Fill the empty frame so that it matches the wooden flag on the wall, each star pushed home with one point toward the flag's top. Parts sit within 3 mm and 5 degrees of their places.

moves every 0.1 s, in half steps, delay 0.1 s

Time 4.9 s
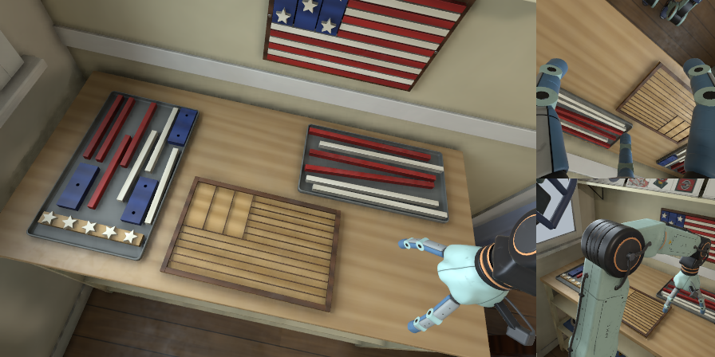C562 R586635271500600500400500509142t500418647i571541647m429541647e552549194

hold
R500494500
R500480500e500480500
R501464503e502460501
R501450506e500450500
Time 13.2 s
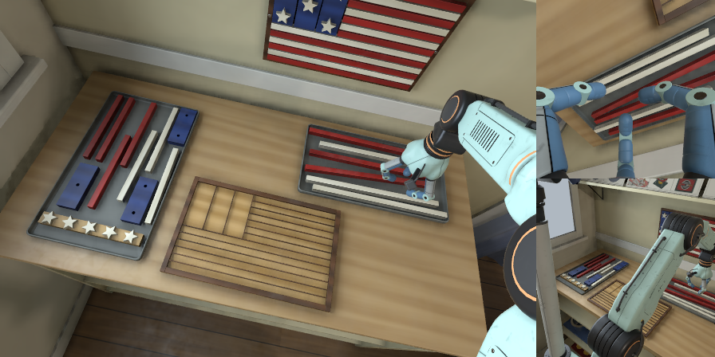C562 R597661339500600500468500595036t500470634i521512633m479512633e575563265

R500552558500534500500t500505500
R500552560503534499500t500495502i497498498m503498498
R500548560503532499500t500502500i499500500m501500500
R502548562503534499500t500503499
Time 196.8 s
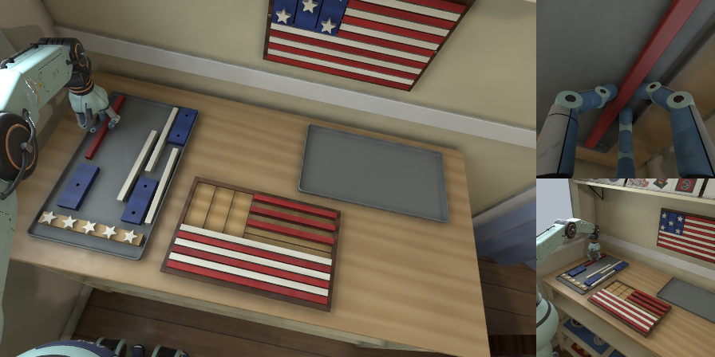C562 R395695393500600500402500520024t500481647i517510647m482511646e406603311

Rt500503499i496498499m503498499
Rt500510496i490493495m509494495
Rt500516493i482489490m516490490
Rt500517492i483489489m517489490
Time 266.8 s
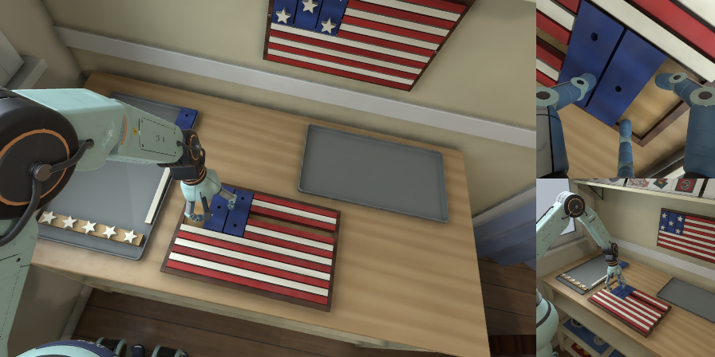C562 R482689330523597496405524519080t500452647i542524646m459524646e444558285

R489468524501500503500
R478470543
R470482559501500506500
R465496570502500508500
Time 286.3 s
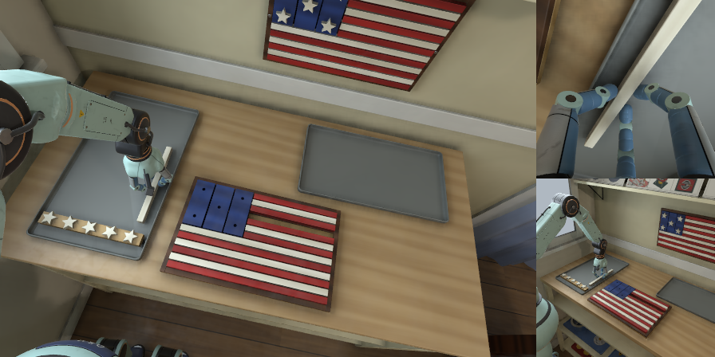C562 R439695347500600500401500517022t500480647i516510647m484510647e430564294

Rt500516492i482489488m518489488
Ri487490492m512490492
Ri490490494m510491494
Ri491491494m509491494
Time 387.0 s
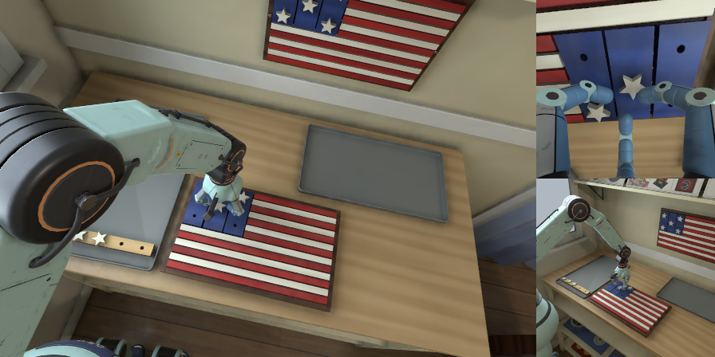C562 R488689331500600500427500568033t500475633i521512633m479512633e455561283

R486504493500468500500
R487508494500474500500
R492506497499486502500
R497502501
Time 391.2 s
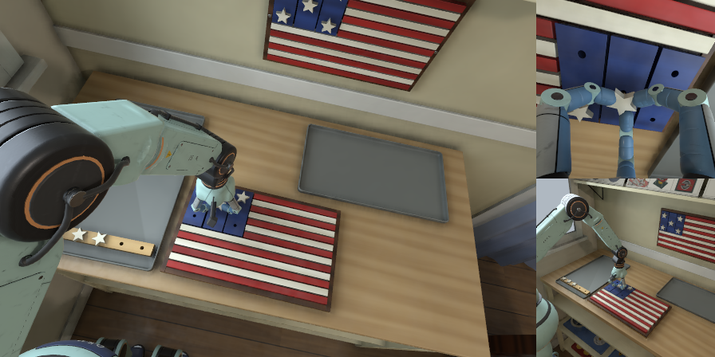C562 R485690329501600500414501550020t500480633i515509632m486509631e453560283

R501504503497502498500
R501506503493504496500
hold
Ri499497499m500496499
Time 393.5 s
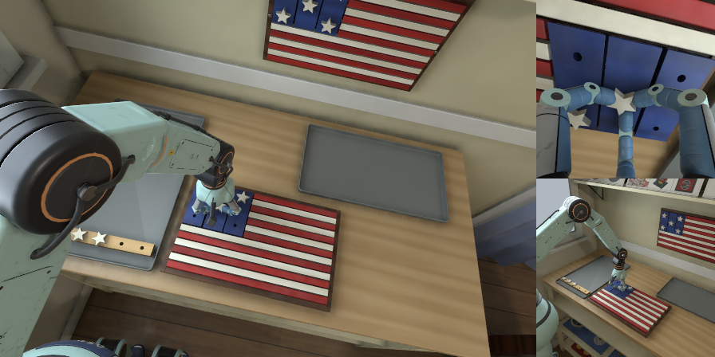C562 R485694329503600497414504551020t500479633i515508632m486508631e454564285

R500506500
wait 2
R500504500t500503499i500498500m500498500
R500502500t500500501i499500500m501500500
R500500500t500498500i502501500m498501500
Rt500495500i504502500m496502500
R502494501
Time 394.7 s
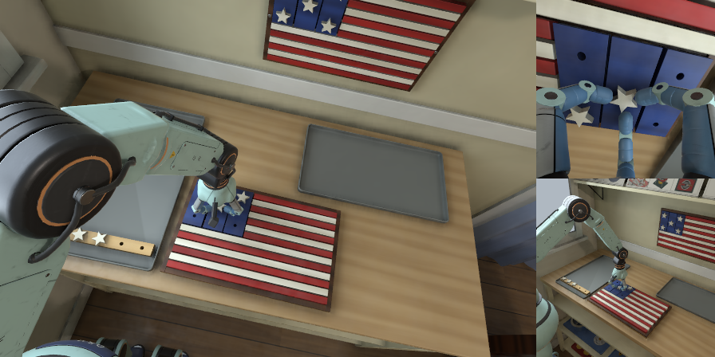C562 R485691329500600500414501551030t500476633i520511632m481511632e454562283

Rm498501501
hold
hold
Rt500505500i496498500m504498500
hold
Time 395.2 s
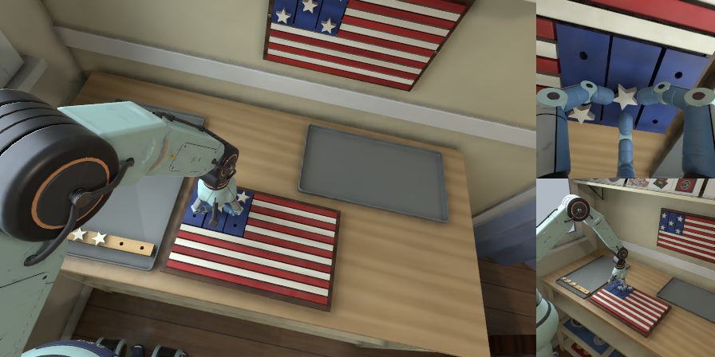C562 R486691329500600500414500551030t500477633i520511632m480512633e454561283

R500502500t500505500i496498500m504497500
Rt500504500i496497500m504497500
R500506500t500503500i496497500m504498500
R502508501t500503500i496497500m505498500
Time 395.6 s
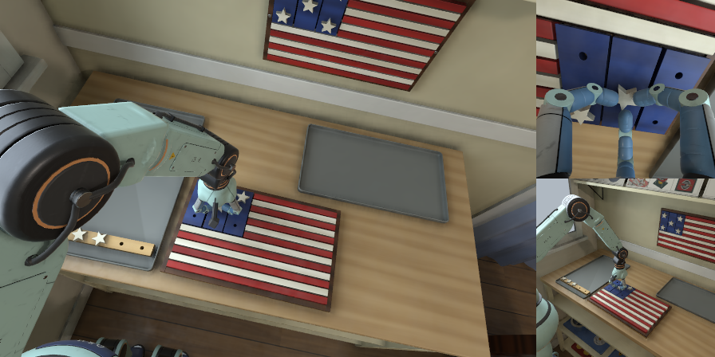C562 R486691329500600500414500551018t500483633i515508632m485508632e454562283

R501510503t500504500i496498500m504498500
R499514502i496498501m504498501
R500518500t500503501i500501501m503498501
R500524500t500503501i501501501m503498501
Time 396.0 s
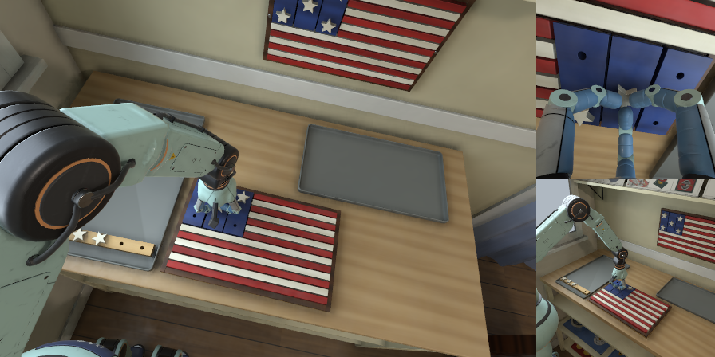C562 R485692329501600500414500551009t500487631i512506631m490506631e454562284

R500528500499500502500t500503501m501499501
R498532499t500502502m499500502
R499532497t500502502i502502502m498501502
Rt500501503m497501503
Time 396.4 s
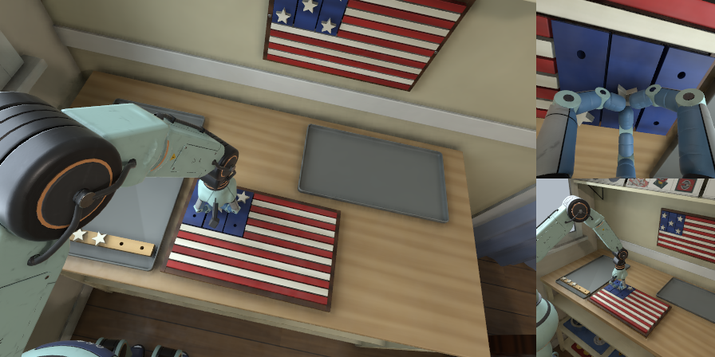C562 R486692330500600501414500550006t500493629i513507629m491506629e455563284

Rt500501503i503503503
Rm496501504
Rt500500504
Rt500500504i504503504m496501504
Rt500500504
Rt500498504
Rt500498503i500500502m500499502
R498520499t500500501i496498500m503496499
R498510499t500502499i493496498m506495497
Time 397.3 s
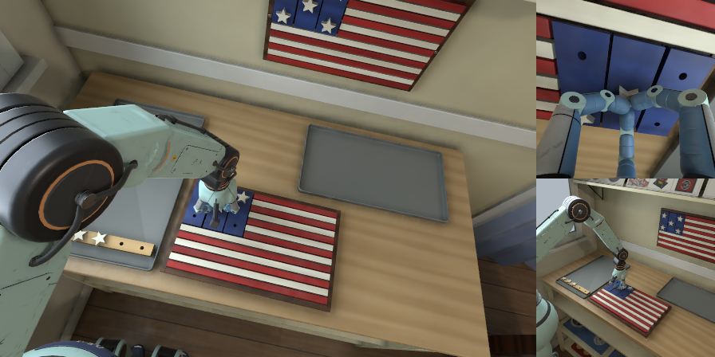C562 R486693329500600501414500550004t500496628i513507628m491507628e455563284

R498502499
R499494497t500503499m506495497
R499490497t500504499i496497498m506495497
R498490499t500500504i500500504m500499504
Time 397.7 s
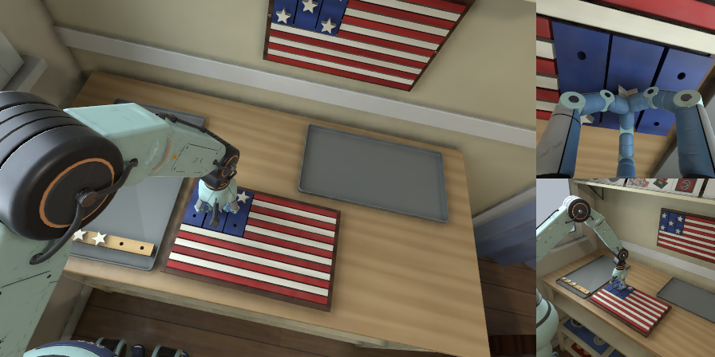C562 R486692329500600500414500550000t500496629i510506629m492506629e455562284

R500494500i500500504
Ri499499503m502498502
Ri496498501m504496500
Ri495497500m505496499
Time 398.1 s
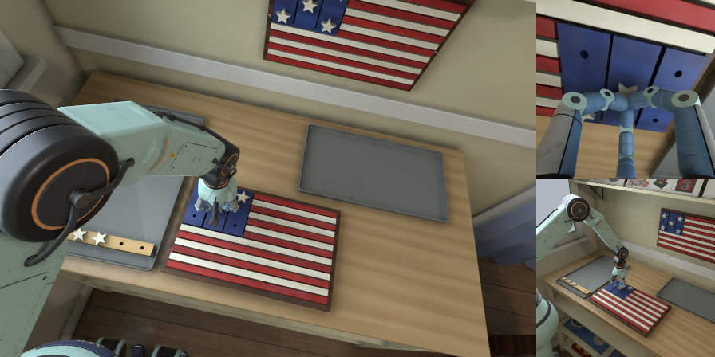C562 R486690329500600500414500550001t500495633i510506633m492506634e454561283

Rt500492499i502501499m497501499
Rt500482500i513507499m486507498
R498500499t500482501i513508499
Rt500488500
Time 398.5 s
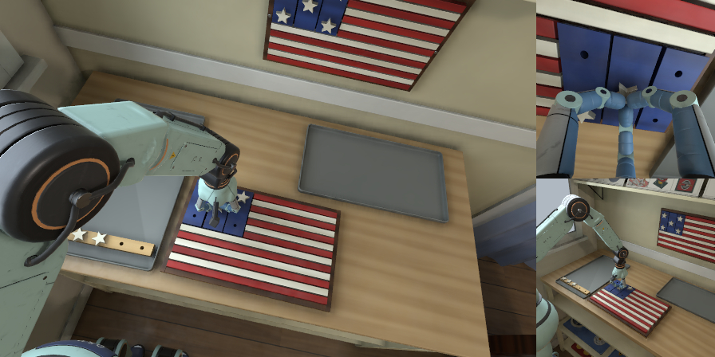C562 R486690329500600500414500551009t500487633i511506633m489506633e454561283

R500498500t500496499m495503500
hold
hold
R500502500
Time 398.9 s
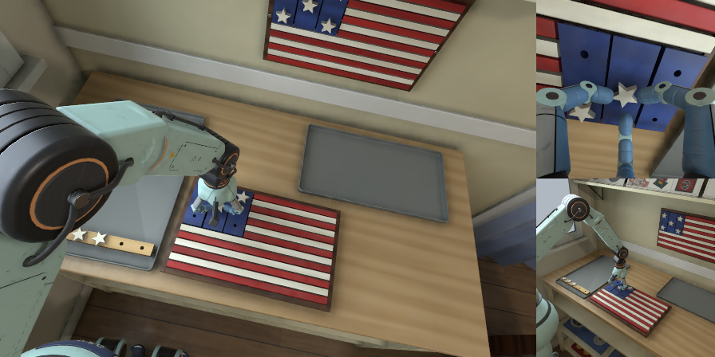C562 R486690329500600500414500551033t500476633i521512633m479512632e454561283

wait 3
R497494498
R489486495
R474482492500494500500
R458482487500490500500
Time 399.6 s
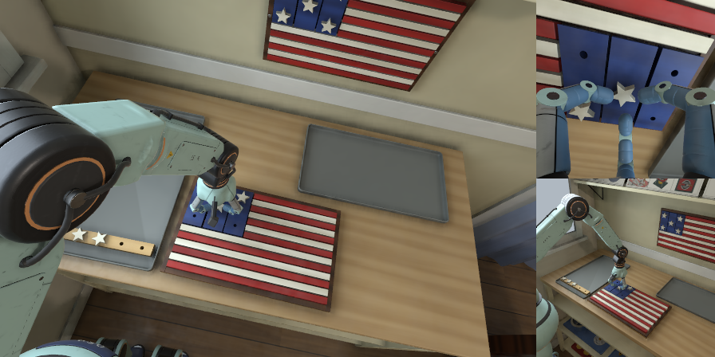C562 R484688329500600500413500550033t500476633i521512633m479512632e452558282

R437492479500484500500
R420500475500480500500
R412504473500480500500
R410504469500480500500
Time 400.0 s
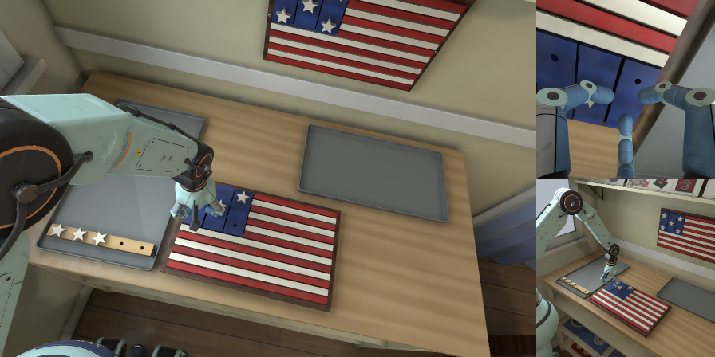C562 R469687324500600500408500539033t500476633i521512633m479512632e444552280

R411502467499480502500
R412500470499478502500
R414502471499478502500
R412504470499480502500
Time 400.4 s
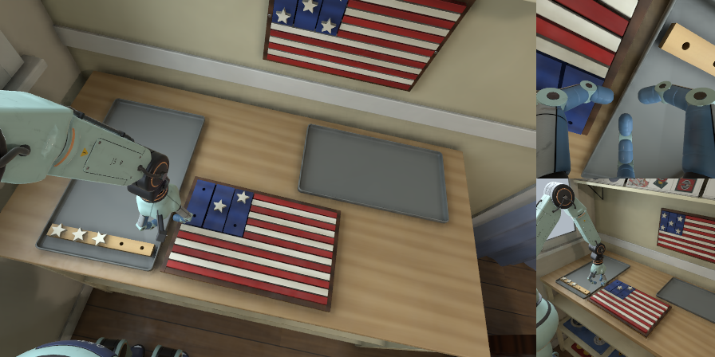C562 R450687317500600500403500523033t500476633i521512633m479512632e434548278

R412504470500480500500
R412502473500480500500
R412502473499480502500
R417504473499480502500
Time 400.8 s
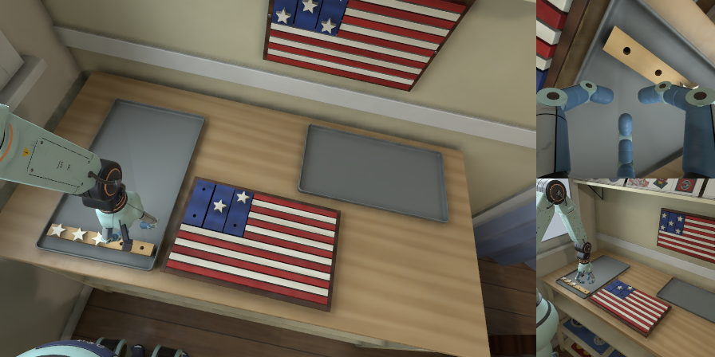C562 R430688311501600500400501508033t500476633i521512633m479512632e423545277

R427510473501482503500
R439516476501486503500
R461518483
R478516493
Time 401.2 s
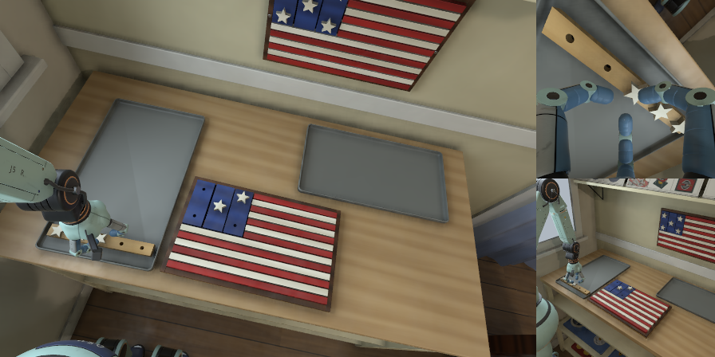C562 R416690306500600500400500497033t500476633i521512633m479512632e417545277

R489508498
R497502498500500500500
hold
hold
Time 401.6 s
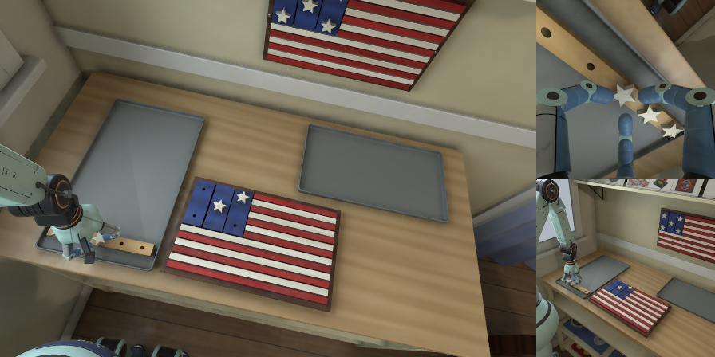C562 R413692305500600500400500496033t500476633i521512633m479512632e415546279

R502506501
R501510503
R499514502
R500516500500498500500
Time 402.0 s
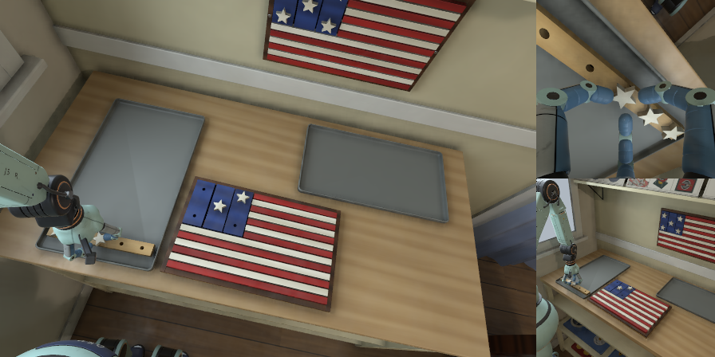C562 R413693305500600500400500496033t500476633i521512633m479512632e415548281

R500514500
R502510501
hold
R500500500
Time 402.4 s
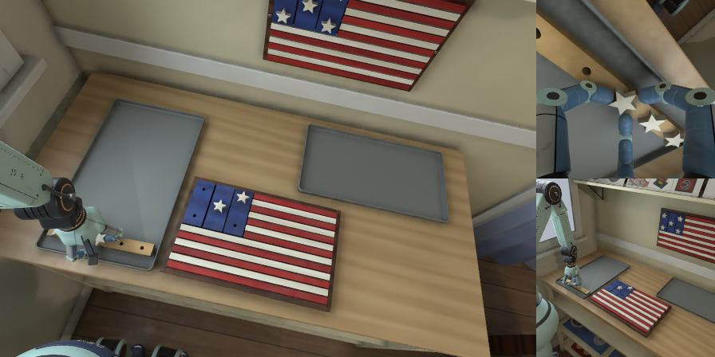C562 R413696305500600500400500495033t500476633i521512633m479512632e415549283

hold
hold
R499498497
R498496496
hold
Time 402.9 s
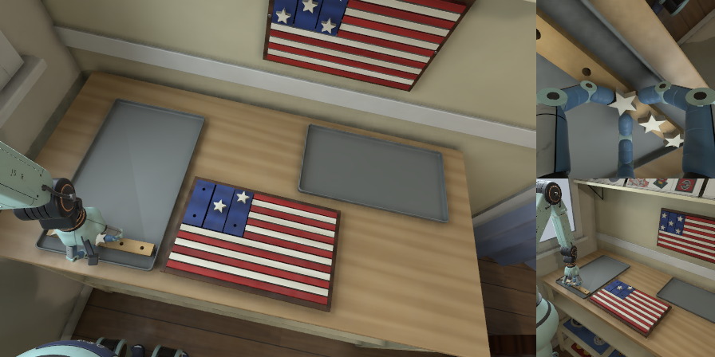C562 R413696305500600500400500495033t500476633i521512633m479512632e415549282

hold
hold
R500502500
R500504500
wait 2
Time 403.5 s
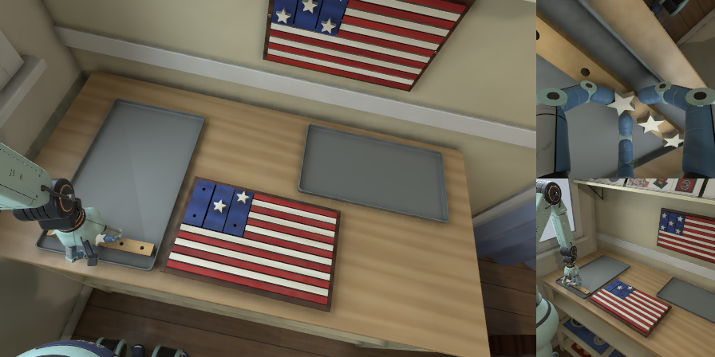C562 R413696305500600500400500495033t500476633i521512633m479512632e415549282

hold
Rt500506500i496497500m504498500
hold
Ri495497500m504498500
Rt500498500i495498500m504498500
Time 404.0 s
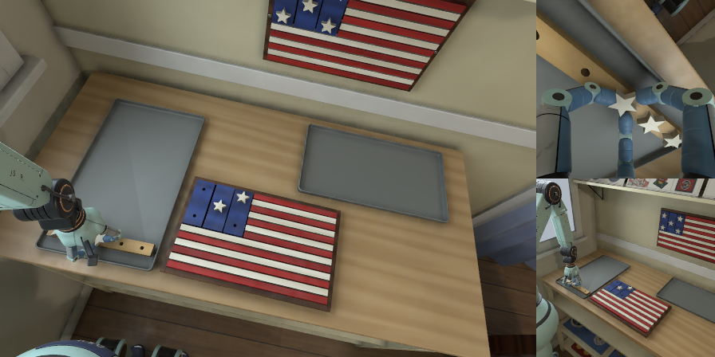C562 R413696305500600500400500495025t500480633i518510633m482511632e415549282

Rt500499500i499500500m500499500
Rt500501498i498498498m502498498
Rt500504497i497498497m503498497
Rt500503498
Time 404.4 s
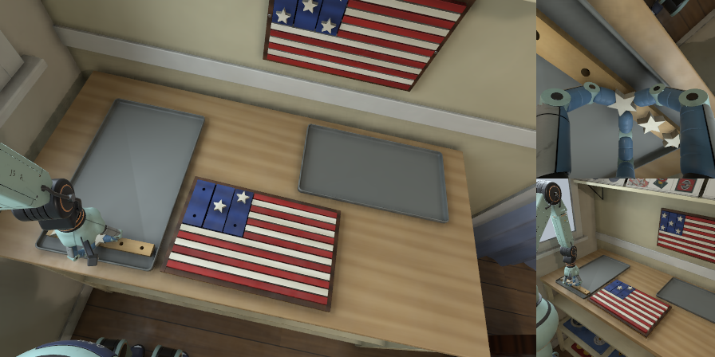C562 R413696305500600500400500495022t500480632i515509632m484509631e415549282

Rt500504499i497498498m503498499
hold
Ri498497499m501498500
hold
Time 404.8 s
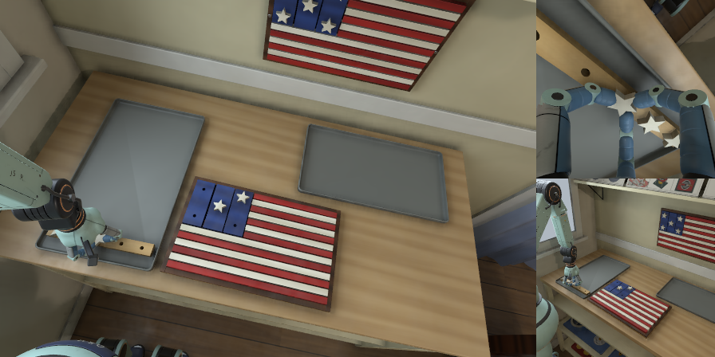C562 R413696305500600500400500495020t500480632i514510631m485510631e415549282

hold
R500498500
R500494500
R500490500
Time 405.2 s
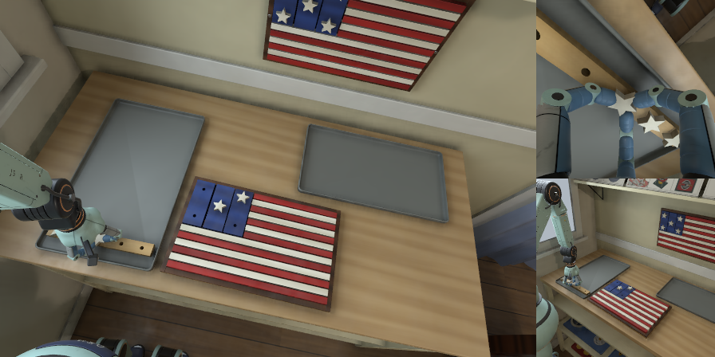C562 R413695305500600500400500495020t500480633i514510632m485510631e415549282

R500488500
R500488500
R498486499
R499482497
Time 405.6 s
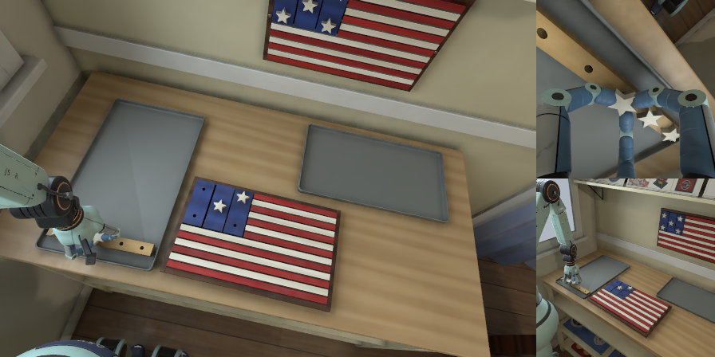C562 R413693305500600500400500495020t500480633i514510632m485510631e415547279

R501482498
R500490500
Rt500504497i500496499m501497499
hold
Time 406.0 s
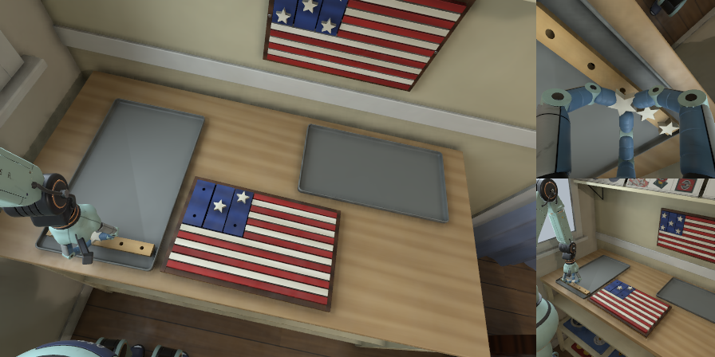C562 R413690304500600500400500495020t500480633i514509632m485510631e415545277

R500500500
R500498500
R503492502
R508486506
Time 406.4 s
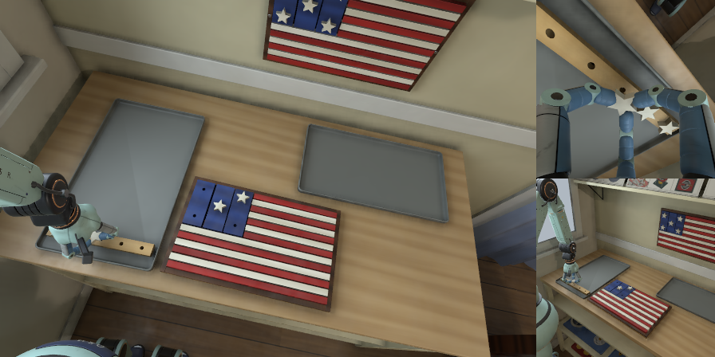C562 R413689305500600500400500495020t500480632i514509632m486509631e415544277

R518482512498504499500
R527482518498508499500
R538488523500512500500
R549496528500514500500
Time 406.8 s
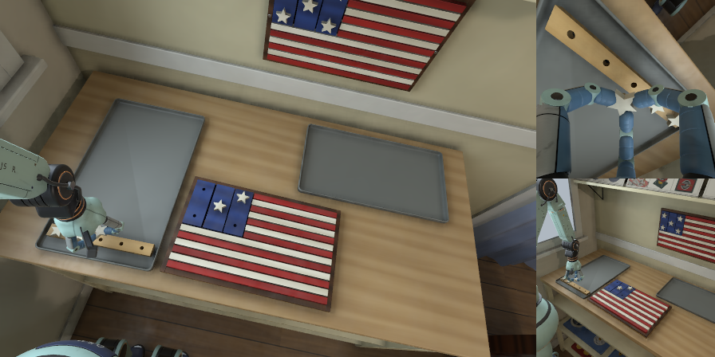C562 R419686308500600500400500501020t500480632i514509632m486509631e418543275

R557502533499516497500m499497499
R561502538499518497500
R561502541501520498500
R563502540501520498500
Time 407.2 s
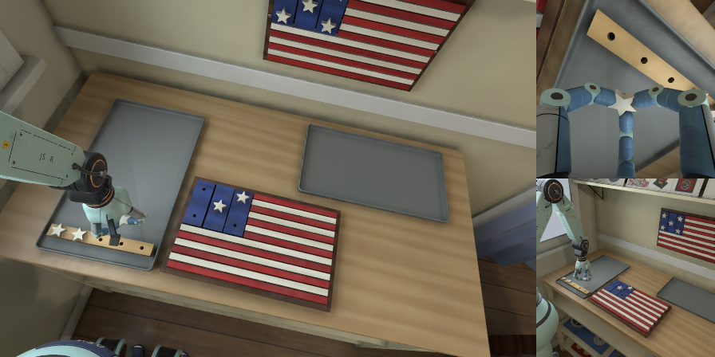C562 R432686316501600499401501514020t500480632i514509632m485509631e425546278

R564500538499518497500
R564500538499518497500
R563500540502518497500
R564500541502520497500
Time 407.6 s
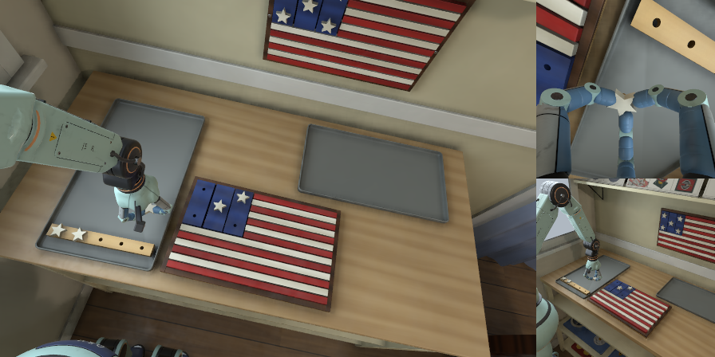C562 R446686325502600499404502528020t500480632i514509632m485509631e432550281

R564500541499520497500
R563502540499518497500
R561502541501518498500
R561502541501518498500
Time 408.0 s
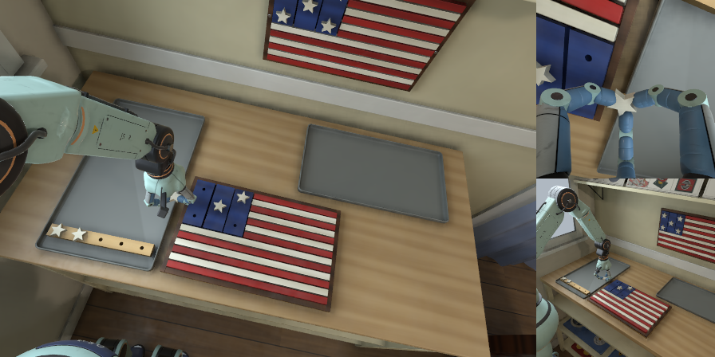C562 R460687334503600499409503542020t500480632i514509632m485509631e439555285

R558504536501518498500
R551508532501516498500
R540510527501510498500
R528512519499506497500
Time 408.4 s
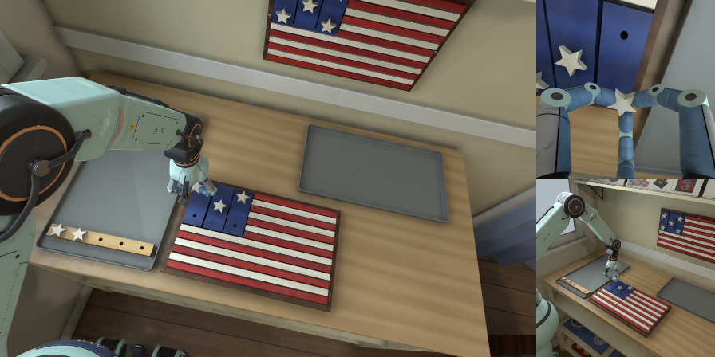C562 R470688340503600498414504551020t500480632i514509632m485509631e444560287

R518514512
R510512507
hold
R502502501
